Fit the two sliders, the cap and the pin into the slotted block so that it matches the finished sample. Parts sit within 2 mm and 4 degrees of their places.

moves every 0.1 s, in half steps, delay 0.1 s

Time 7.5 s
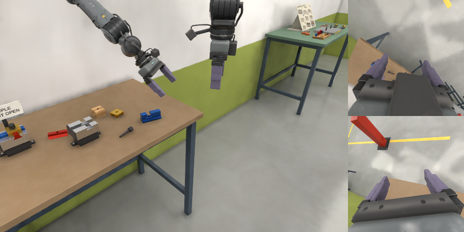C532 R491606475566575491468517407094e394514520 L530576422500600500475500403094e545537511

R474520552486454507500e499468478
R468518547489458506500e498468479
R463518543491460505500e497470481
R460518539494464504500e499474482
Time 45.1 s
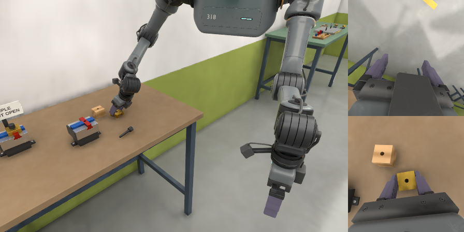C532 R420656512449581530552500586048e462578576 L561628353500600500456500410094e594588436

R499434497
R499412497500498500500
R495402491500492500500
R488410482502486501500
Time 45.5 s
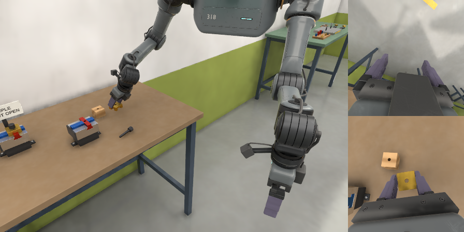C532 R420640511450581529550500586048e478585577 L561628353500600500456500410094e594588436

R482440468501476503500
R478472457501468503500
R475488454500466500500
R476496450500464500500
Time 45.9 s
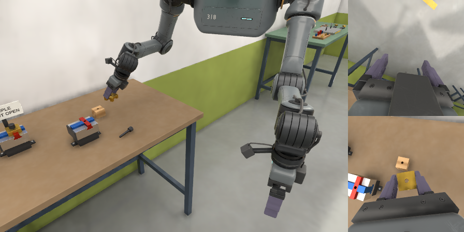C532 R416629503444581519532500595048e477587574 L561628353500600500456500410094e594588436

R481500450500464500500
R477500453500464500500
R477498453498464499500
R480498452498466499500
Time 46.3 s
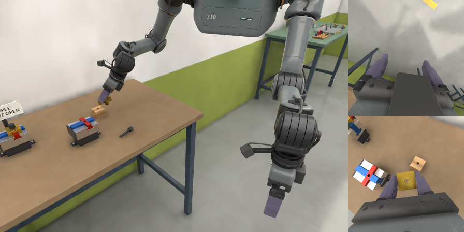C532 R411629493441581503505500600048e467583573 L561628353500600500456500410094e594588436

R482498452500466500500
R479498453500464500500
R479498453500464500500
R481500454500464500500
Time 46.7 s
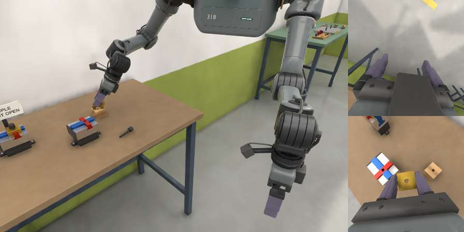C532 R407629482443581487478500597048e454576572 L561628353500600500456500410094e594588436

R482498452500464500500
R482498452500464500500e445454491
R480498452497466501500
R481498454497466501500
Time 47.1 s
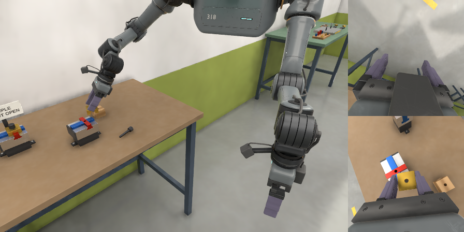C532 R403629471448581472452499588048e442566570 L561628353500600500456500410094e594588436

R482498457500466500500
R485502460500470500500
R491508472500480500500
R495516487500490500500
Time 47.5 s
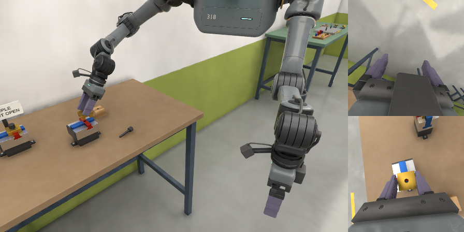C532 R399630462456581461433500574048e436562567 L561628353500600500456500410094e594588436

R498514495
R500508500498498499500
hold
hold
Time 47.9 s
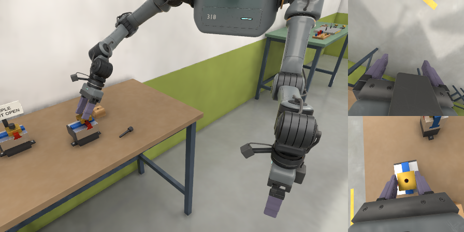C532 R399632461458581459430500572048e436562566 L561628353500600500456500410094e594588436

hold
R501504498
R500510500
R500514500
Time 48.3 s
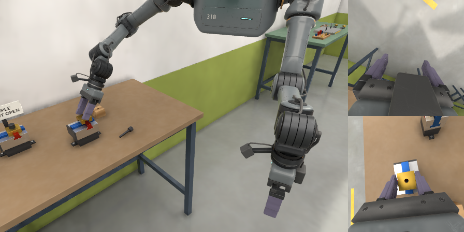C532 R399634461458581459430500572048e436563566 L561628353500600500456500410094e594588436

R500514500
R500510500
R500506500
hold
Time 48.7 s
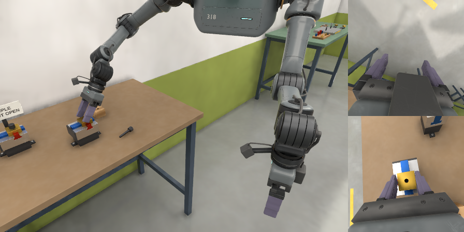C532 R399636461458581459430500572048e437563566 L561628353500600500456500410094e594588436

R500502500
hold
hold
R500498500
hold
hold
hold
R500500500500500500514
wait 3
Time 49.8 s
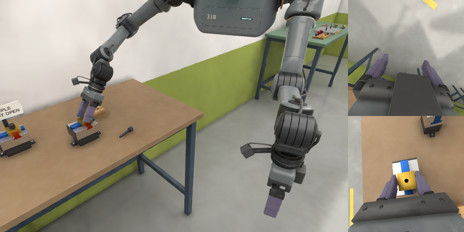C532 R399636461458581459430500572052e437563566 L561628353500600500456500410094e594588436

hold
hold
R500496500
R502482501
R516474507499500502488
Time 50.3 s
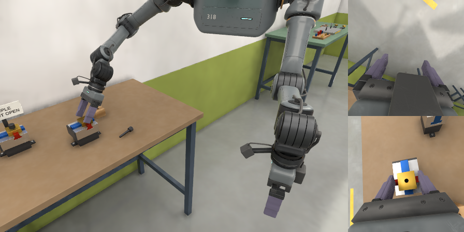C532 R399635461458581459430500572062e436563566 L561628353500600500456500410094e594588436

R546480519499498502500
R573494528499494502500
R585516531499494502500
R586532532499494502500
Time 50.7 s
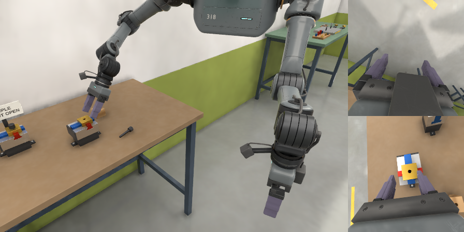C532 R410632465458580457428500570050e440560574 L561628353500600500456500410094e594588436

R586538532497494501500e535502535
R586538532497494501500e534506531
R586538532497494501500e533510524
R585538531497494501500e537516521
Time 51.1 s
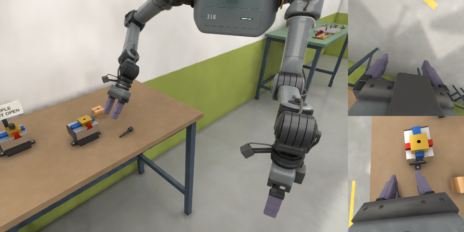C532 R430640473459579454425500566050e447561581 L561628353500600500456500410094e594588436

R582538532498494504500e546524520
R573532528498494504500e547526517
R549520518
R526512510
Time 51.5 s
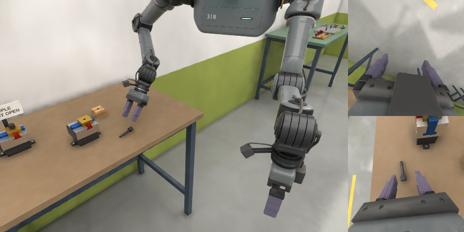C532 R447648479460578452422500563050e456565584 L561628353500600500456500410094e594588436

R511506505
R505504502500498500500
hold
R500500500
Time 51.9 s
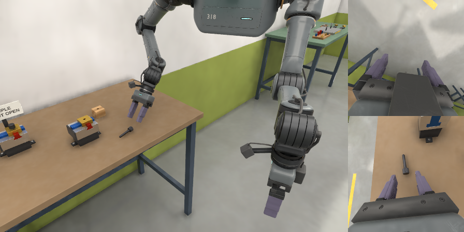C532 R449649480461578451422500562050e458566585 L561628353500600500456500410094e594588436

hold
hold
R496510494
R491520487
R488528484498500499500
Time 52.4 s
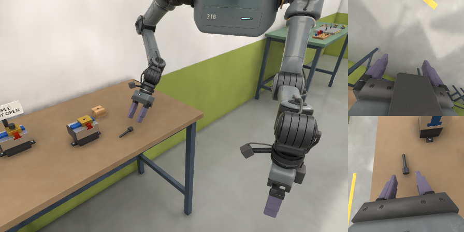C532 R449651479461578451422499562050e458568584 L561628353500600500456500410094e594588436

R486534483
R489530486
R492520488
R494512493
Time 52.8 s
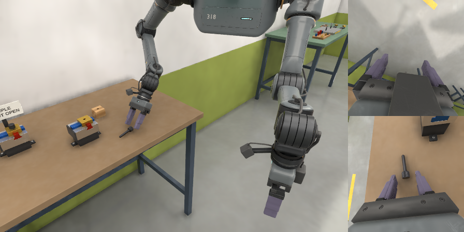C532 R446657476461578451422500562050e458572580 L561628353500600500456500410094e594588436

R498508499
R500502500
hold
hold
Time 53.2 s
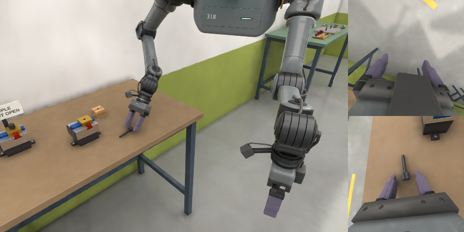C532 R446659475461578451422500562050e458572580 L561628353500600500456500410094e594588436

hold
R500500500500500500460
R500500500500500500460
R500500500500500500460
R500500500500500500460
R500500500500500500467
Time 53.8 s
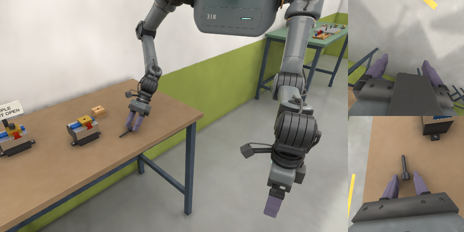C532 R446659475461578451422500562026e458572580 L561628353500600500456500410094e594588436

hold
hold
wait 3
R498482499
R492462499498500499500
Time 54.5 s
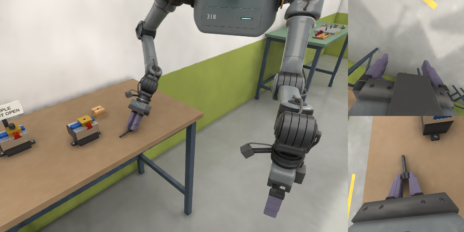C532 R446658475461578451422500562021e458571580 L561628353500600500456500410094e594588436

R471440491494502495500
R449424486489506491500e450438515
R434422481485506485500e444428508
R427430478482508481500
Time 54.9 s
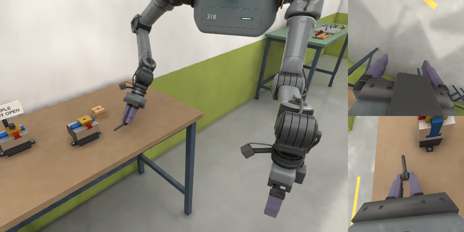C532 R438644473464577447424508564021e448559583 L561628353500600500456500410094e594588436

R421432476482508481500
R419434475483508479500e478462501
R418434477484508477500e511504509
R420434477484508477500e525536503
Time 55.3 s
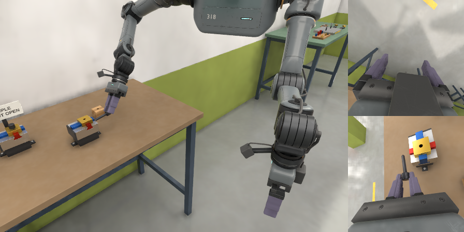C532 R420629468472574439430529566021e443551583 L561628353500600500456500410094e594588436

R422436478486508476500e509532489
R426440480488506477500
R441452485492504483500
R463468490494508484500
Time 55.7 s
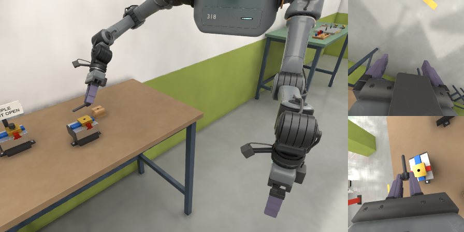C532 R404615463482571433441547566021e441554580 L561628353500600500456500410094e594588436

R483486494490534465500
R495496498484560442500
R500500500482570433500
R500500500483572431500
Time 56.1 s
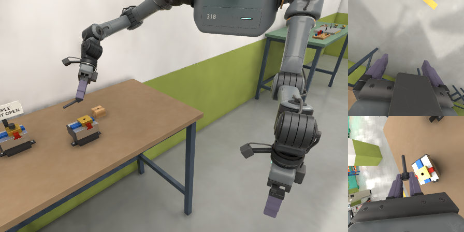C532 R400613462483571431482566573021e443560578 L561628353500600500456500410094e594588436

R500500500483572431500e515528491
R500500500483570431500
R500500500483570431500
R500500500483572431500
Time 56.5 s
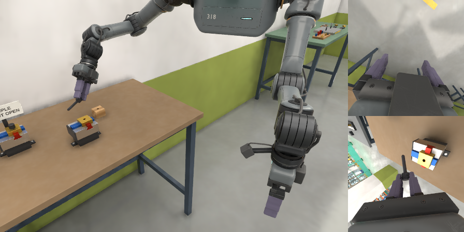C532 R400613462484571431555564553021e448567575 L561628353500600500456500410094e594588436

R500500500484572429500
R500500500484572429500
R500500500483572431500
R500500500485566436500
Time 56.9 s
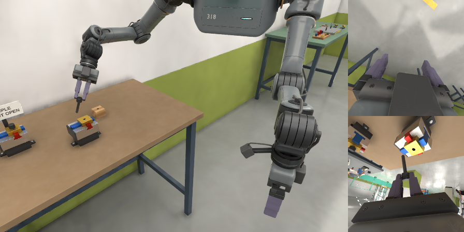C532 R400613462483571431597524502021e453575571 L561628353500600500456500410094e594588436

R501508498491540461500
R498518499
R500520500499502497500
R500518500
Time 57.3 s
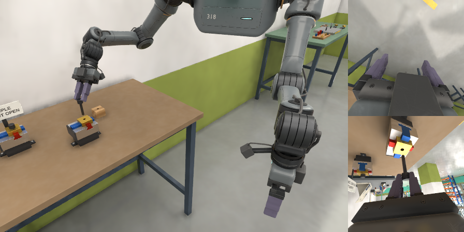C532 R400615462483571431597500477021e455579569 L561628353500600500456500410094e594588436

R500512500
hold
R500502500
hold
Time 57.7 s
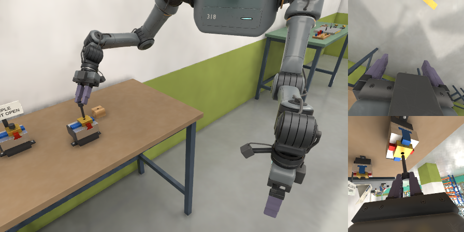C532 R400617462483571431597500476021e455579569 L561628353500600500456500410094e594588436

hold
hold
R500504500
R500510500
R500512500
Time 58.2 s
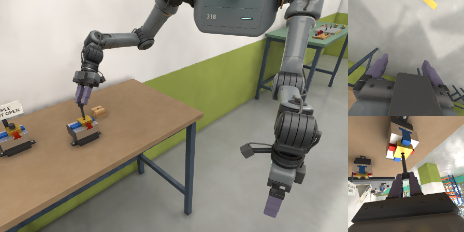C532 R400618462483571431597500476021e456579569 L561628353500600500456500410094e594588436

R499510502
hold
R500502500
hold
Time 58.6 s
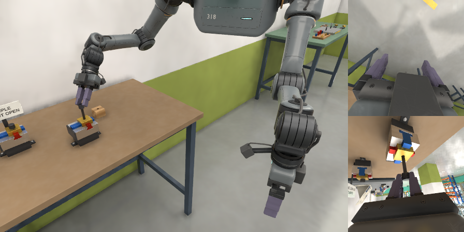C532 R400620462484571431597500476021e456580569 L561628353500600500456500410094e594588436

hold
hold
R500506500
R500514500
R500520500
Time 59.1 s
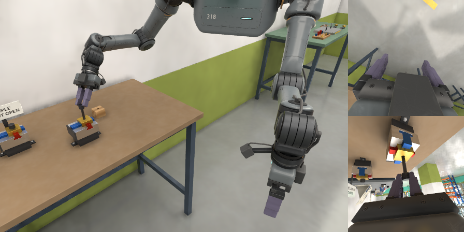C532 R400621462483571431597500476021e457580569 L561628353500600500456500410094e594588436

R500524500
R500526500
R500526500
R500526500
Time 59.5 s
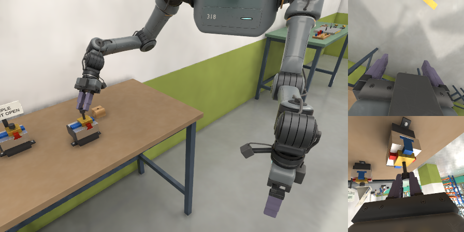C532 R400627462483571431597500476021e458582568 L561628353500600500456500410094e594588436

R500526500
R500524500
R500518500
R500512500
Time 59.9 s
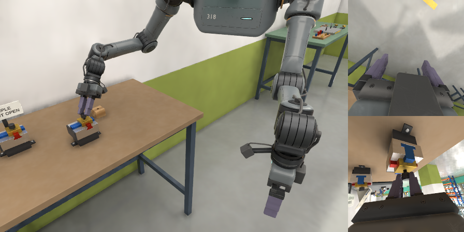C532 R400632462483571431597500476021e460583567 L561628353500600500456500410094e594588436

R500508500
R500506500
hold
hold
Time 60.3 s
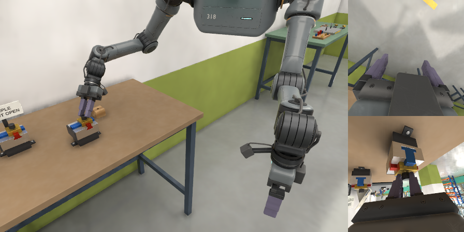C532 R400634462484570431597500477021e460583567 L561628353500600500456500410094e594588436

R500500500500500500500
hold
hold
hold
R500500500500500500514
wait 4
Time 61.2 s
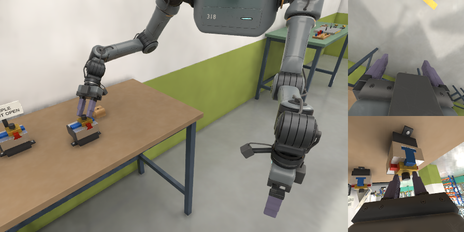C532 R400634462484570431597500477035e460583567 L561628353500600500456500410094e594588436

hold
R502496501
R502486505
R502472514
R505448524
R506430531
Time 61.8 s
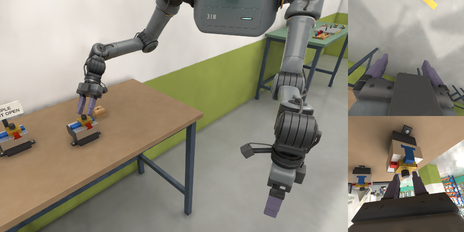C532 R401629465483570431597500476035e460581571 L561628353500600500456500410094e594588436

R507426534
R508434530
R506456520
R504476511
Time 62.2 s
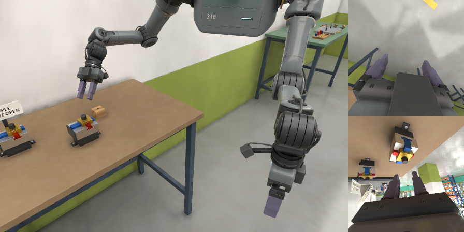C532 R402614472483570431597500476035e460576576 L561628353500600500456500410094e594588436

R502488505
R499494502
hold
R500498500
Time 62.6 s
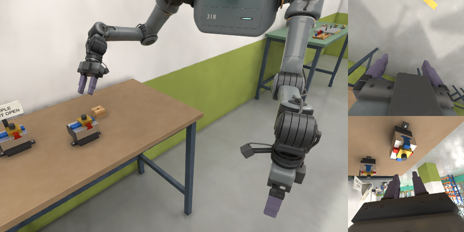C532 R403611473483570431597500477035e459576577 L561628353500600500456500410094e594588436

hold
hold
hold
hold
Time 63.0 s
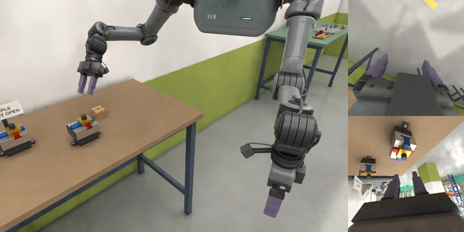C532 R403611473484570431597500477035e459576577 L561628353500600500456500410094e594588436

hold
hold
hold
hold
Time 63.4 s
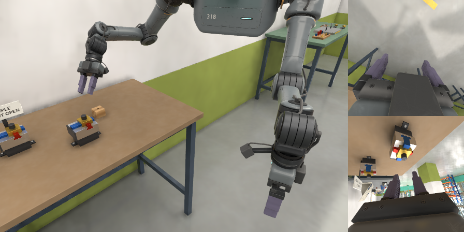C532 R403611473484570431597500477035e459576577 L561628353500600500456500410094e594588436

hold
hold
hold
hold
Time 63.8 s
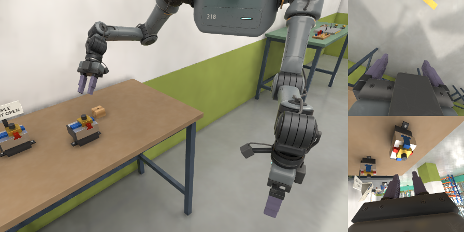C532 R403611473484570431597500477035e459576577 L561628353500600500456500410094e594588436

done
